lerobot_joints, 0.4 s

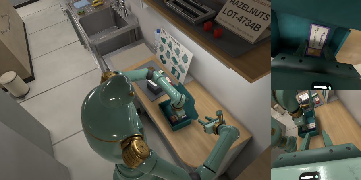R joints 52 37 -36 90 134 -100 -24, 494 -132 188, -9 82 -57, 100 5 -8, 40. L joints 71 16 -85 99 104 -113 121, 404 20 52, -1 1 -100, 5 -100 -1, 54. Torso joints 368. Base. Camera 72 -570 1212, 10 63 -77, 93 -34 -16
{"right_j1.pos": 51.8, "right_j2.pos": 37.3, "right_j3.pos": -35.8, "right_j4.pos": 89.6, "right_j5.pos": 134.4, "right_j6.pos": -100.5, "right_j7.pos": -24.2, "right_grip.pos": 36, "left_j1.pos": 71.0, "left_j2.pos": 16.0, "left_j3.pos": -84.7, "left_j4.pos": 98.9, "left_j5.pos": 104.0, "left_j6.pos": -112.9, "left_j7.pos": 121.1, "left_grip.pos": 49, "t1.pos": 368.3, "forward.pos": 0.0, "left.pos": 0.0, "turn_left.pos": 0.0}

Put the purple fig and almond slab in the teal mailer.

{"right_j1.pos": 51.9, "right_j2.pos": 37.3, "right_j3.pos": -35.8, "right_j4.pos": 89.6, "right_j5.pos": 134.5, "right_j6.pos": -100.5, "right_j7.pos": -24.1, "right_grip.pos": 36, "left_j1.pos": 65.9, "left_j2.pos": 15.6, "left_j3.pos": -84.4, "left_j4.pos": 96.4, "left_j5.pos": 96.9, "left_j6.pos": -110.1, "left_j7.pos": 117.5, "left_grip.pos": 63, "t1.pos": 367.4, "forward.pos": 0.0, "left.pos": 0.1, "turn_left.pos": 0.0}
